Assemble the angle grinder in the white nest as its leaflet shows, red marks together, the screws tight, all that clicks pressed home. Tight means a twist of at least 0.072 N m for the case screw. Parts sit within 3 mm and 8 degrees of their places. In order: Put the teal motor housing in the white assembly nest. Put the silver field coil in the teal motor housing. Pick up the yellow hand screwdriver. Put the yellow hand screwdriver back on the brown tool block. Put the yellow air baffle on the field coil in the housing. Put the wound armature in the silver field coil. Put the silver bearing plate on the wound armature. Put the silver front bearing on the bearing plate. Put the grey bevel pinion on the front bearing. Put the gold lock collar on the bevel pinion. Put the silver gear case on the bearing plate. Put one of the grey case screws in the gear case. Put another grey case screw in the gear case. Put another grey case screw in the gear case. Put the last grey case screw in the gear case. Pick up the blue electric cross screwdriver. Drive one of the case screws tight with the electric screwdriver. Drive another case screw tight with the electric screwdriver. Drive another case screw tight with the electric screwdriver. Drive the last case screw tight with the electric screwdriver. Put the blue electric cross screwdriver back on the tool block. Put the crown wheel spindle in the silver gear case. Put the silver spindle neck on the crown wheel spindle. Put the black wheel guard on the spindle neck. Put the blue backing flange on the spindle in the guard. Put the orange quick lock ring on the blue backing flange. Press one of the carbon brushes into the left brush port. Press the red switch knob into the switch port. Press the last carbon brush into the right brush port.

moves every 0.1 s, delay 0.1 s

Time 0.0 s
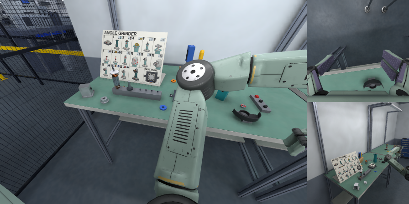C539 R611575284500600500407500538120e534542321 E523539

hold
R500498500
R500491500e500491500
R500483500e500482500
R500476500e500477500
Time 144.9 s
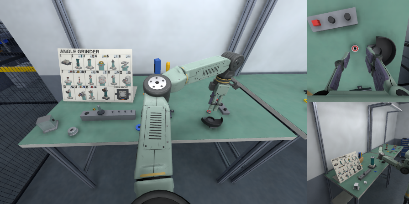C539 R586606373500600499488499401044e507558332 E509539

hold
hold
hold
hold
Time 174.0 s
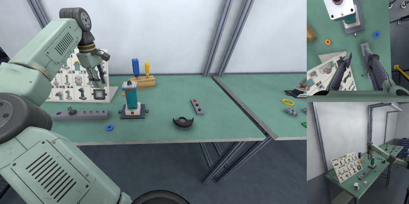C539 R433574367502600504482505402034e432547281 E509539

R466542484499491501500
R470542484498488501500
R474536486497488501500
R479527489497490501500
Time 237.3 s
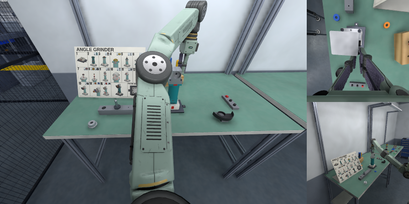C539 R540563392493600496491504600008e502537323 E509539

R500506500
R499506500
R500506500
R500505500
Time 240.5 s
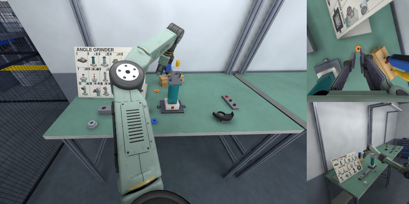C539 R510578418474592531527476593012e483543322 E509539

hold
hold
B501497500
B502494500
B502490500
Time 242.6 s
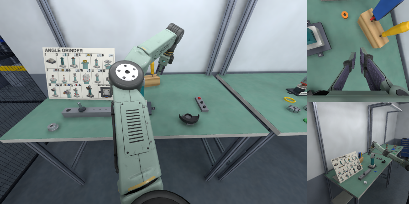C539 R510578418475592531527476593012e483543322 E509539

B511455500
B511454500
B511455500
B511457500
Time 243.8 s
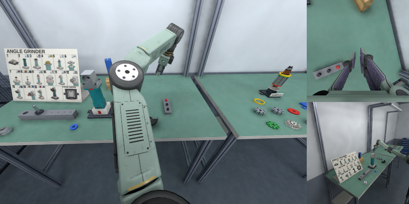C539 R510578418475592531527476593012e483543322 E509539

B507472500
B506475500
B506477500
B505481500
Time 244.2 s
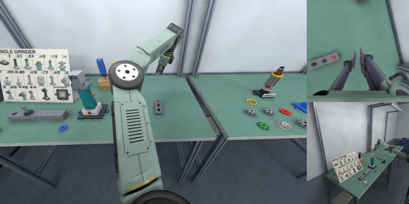C539 R510578418475592531527476593012e483543322 E509539

B504483500
B503487500
B503490500
B502494500
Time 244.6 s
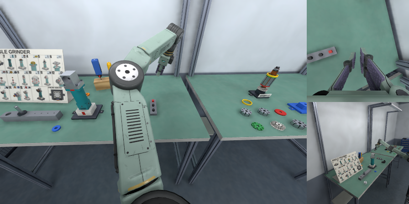C539 R510578418475592531527476593012e483543322 E509539

hold
hold
hold
hold
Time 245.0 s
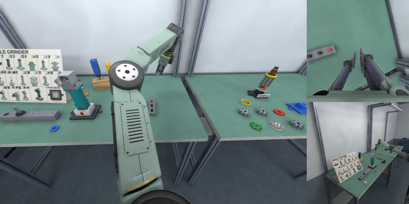C539 R510578418475592531527476593012e483543322 E509539

hold
R485501503502503498540e482507498
R469504506504505496540e464514494
R453507508507508496540e449521489
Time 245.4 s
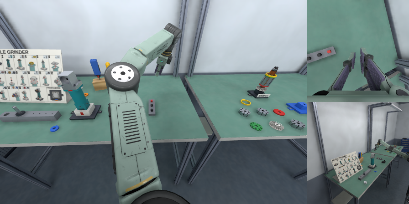C539 R506579419477591533529474592016e480544322 E509539

R447508509510510497540e444520482
R441508509513511501540
R440506509515512507532
R437505508517513513500
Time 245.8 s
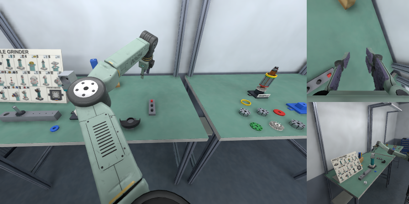C539 R482582423484585551542460581049e458552314 E509539

R439503507517512517500
R438502506517510522500
R439501506516508524500
R440500506514506525500
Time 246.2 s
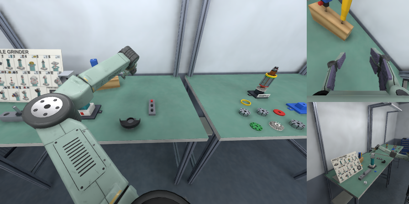C539 R456583425473563573567458561068e440556299 E509539

R439500506513504525500
R439499506511502525500
R440499505509501525500e489511488
R443499505507500523500e492511492
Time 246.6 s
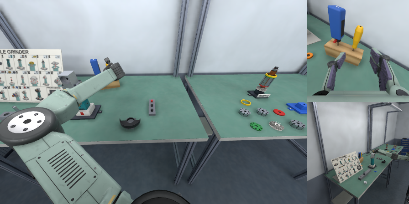C539 R429583427458536583583478552068e432560290 E509539

R449500504505499519500e494513496
R458500503504498515500e496513499
R471499503503499511500e497511500
R483499502502499506500e499507501
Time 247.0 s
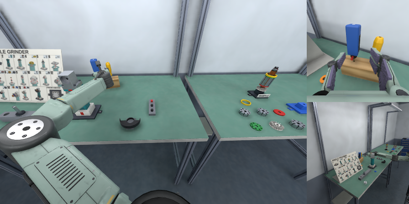C539 R409583429450519585586497551068e429565287 E509539

R494500500501499502500
R500500500
hold
R499500502
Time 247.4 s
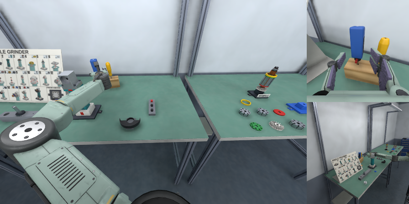C539 R406583429449516584586500552068e429566287 E509539

R494502511500497499500
R490505520499494499500
R487507525499494499500
R484506525
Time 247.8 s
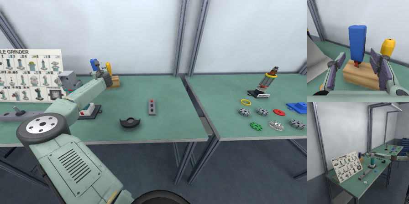C539 R403584435445517581583499556068e432568293 E509539

R485504521
R488504517
R494502509
R498500503
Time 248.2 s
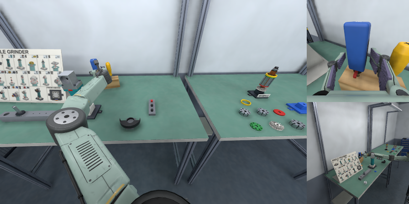C539 R397586443443517581582499558068e439572303 E509539

hold
hold
R500501500500499500460
R500500500500499500460
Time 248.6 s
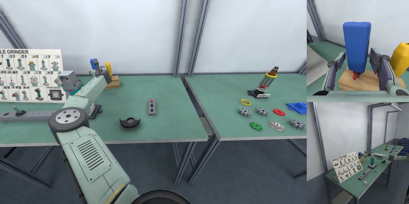C539 R397586443443517580581499558067e439572304 E509539

R500500500500500500460
R500500500500500500460
R500500500500500500460
R500500500500500500490
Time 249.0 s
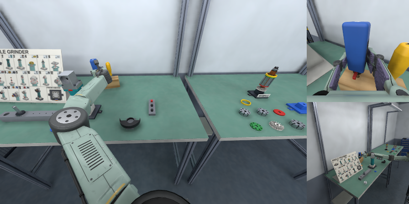C539 R397586443443517580581499558050e440572304 E509539

R500500500500500500490
R500500500500500500490
R500499500
R500490500e501490500
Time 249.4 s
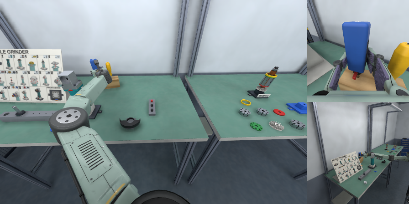C539 R397586443443517580581499558049e440572304 E509539

R500480500
R500473499
R500473499
R500471499
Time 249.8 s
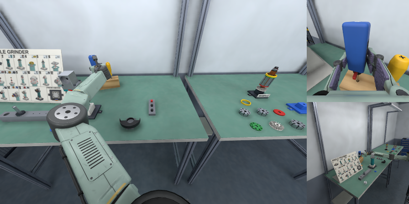C539 R397578443443517580581499558049e440568304 E509539

R501470499
R501470498
R501470498500500500500
R502470496
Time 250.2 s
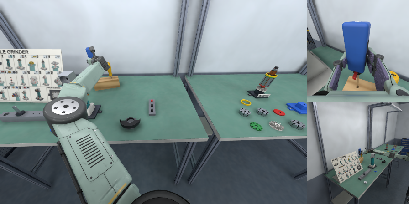C539 R397564443443518580581499558049e442561304 E509539

R504470495500500499500
R505471493500499499500e504481496
R506471492500499499500
R506470491499499499500
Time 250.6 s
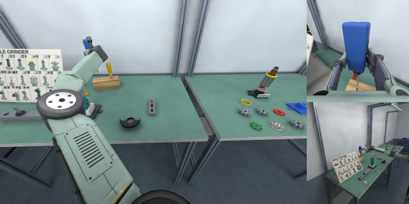C539 R399553441442518580581498559049e444555303 E509539

R506467490499499498500
R508459486499499498500e501487494
R510453482499499499500e499491494
R511448479499498499500e500492495
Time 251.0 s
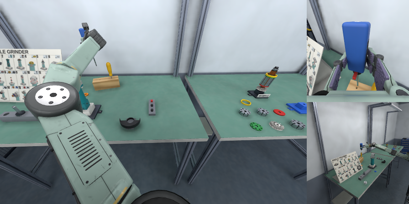C539 R403535434442522578580497560049e444547300 E509539

R512445476499498499500e503490497
R511446475e504489497
R511446473499500500500e504489497
R511447470498501501500e505487498
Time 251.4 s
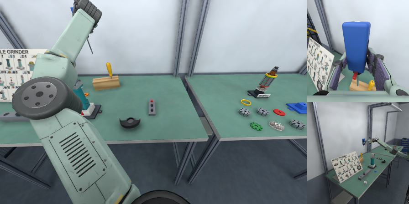C539 R407515425441523577579497561049e445544298 E509539

R511447468498501501500e505487496
R511450465498502502500e503486492
R512455462498504502500e499489489
R512464460498507502500e490494483
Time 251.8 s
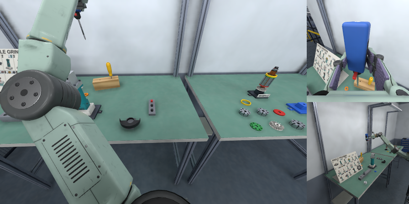C539 R413493410443525579581501558049e447538296 E509539

R512477461498510503500e483502482
R511494465498512503500e475517482
R510512470499514502500
R509531475501516501500
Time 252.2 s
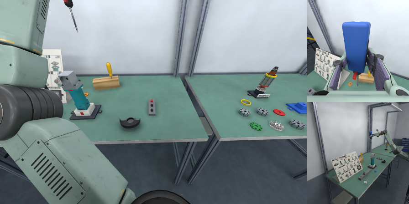C539 R419486394455525586589505545049e440540288 E509539

R508546476502518500500
R505555482502517499500e467560473
R502558487503516498500
R496559490503515497500
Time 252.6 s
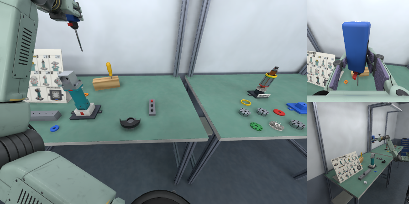C539 R422506385478522595597505522049e425562276 E509539

R488558490504513497500
R480546490503508497500
R473534490501505498500
R472522491
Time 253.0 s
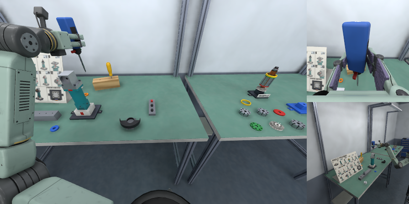C539 R416528380494518598600500506049e420588268 E509539

R475514493
R487506496
hold
hold
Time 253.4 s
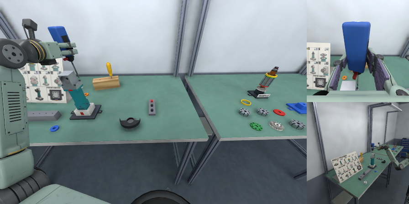C539 R407533378495518598600500505049e419594264 E509539

R500499500501500500500
hold
hold
R500503499499500500500
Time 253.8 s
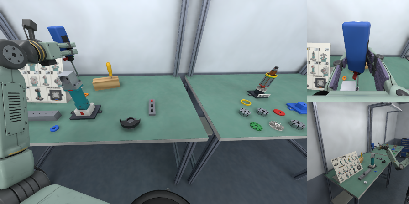C539 R407533378495517598600500505049e419595264 E509539

R500506498498500500500
R500507498
R500506499
R500504500
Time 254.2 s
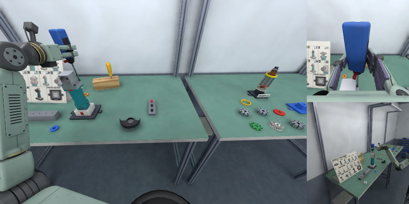C539 R407535377495519598600500505049e419596263 E509539

hold
hold
hold
R500505501
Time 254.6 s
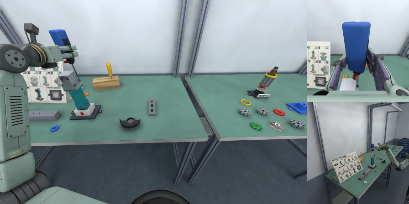C539 R407536377495518598600501505049e419597263 E509539

R500508501
R500510501
hold
R499511502
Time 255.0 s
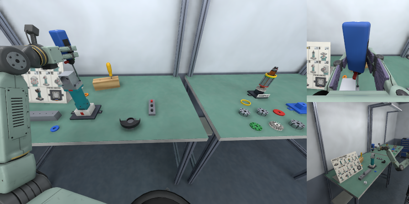C539 R407536377495516599600501505049e419598263 E509539

R499512502
hold
R499513503
hold
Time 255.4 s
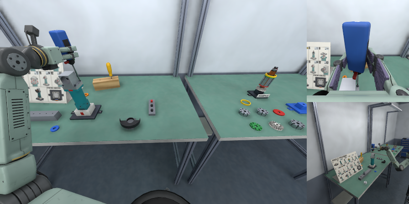C539 R407536377495516599600501505049e419599263 E509539

hold
hold
hold
hold
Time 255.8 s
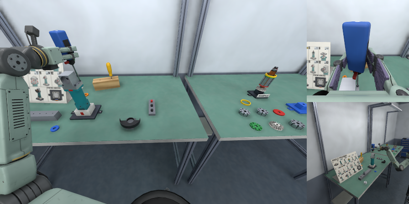C539 R407536377495516599600501505049e419599263 E509539

R499513504
hold
hold
hold
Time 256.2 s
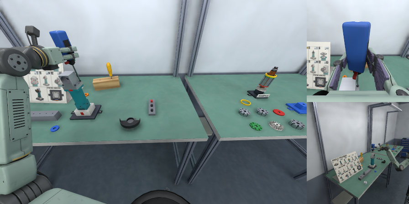C539 R408536377495516599600501505049e419599263 E509539

R498513503
hold
hold
hold
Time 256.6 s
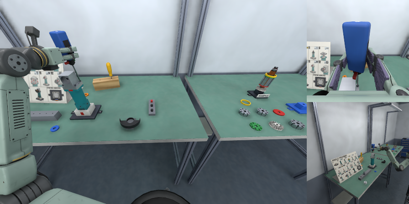C539 R407537377495516599600501505049e419599263 E509539

hold
hold
R499513504
hold
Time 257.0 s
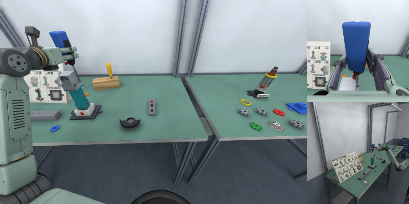C539 R407537377495516599600501505049e420599263 E509539

hold
hold
R499512503
R500510503497503500460
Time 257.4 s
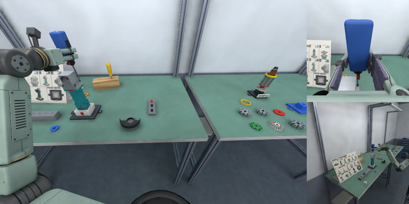C539 R407538377493517598600501507042e420599262 E509539

R500510503497502499490
R500510503498501499490
R500510503498502499490
hold
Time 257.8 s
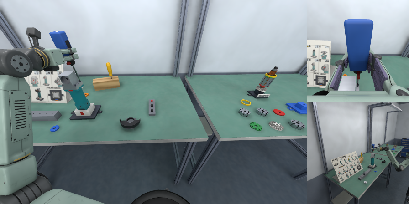C539 R407538377494517598600501506042e420599263 E509539

R500510503
hold
hold
R501508503498496500500
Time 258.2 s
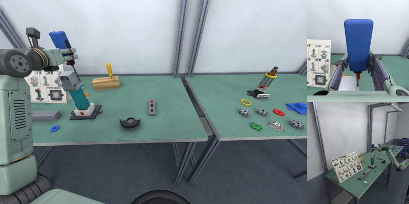C539 R407538377494517598600500506042e420599263 E509539

R500506503498491499500
R500503503499493499500
R500500502
R500494502
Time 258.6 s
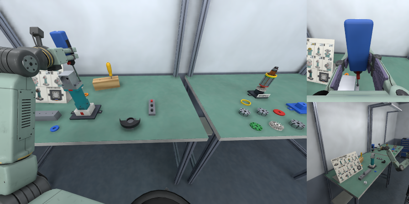C539 R407538377485518597599500515042e419598262 E509539

R500487501
R501487500501500499500
hold
hold
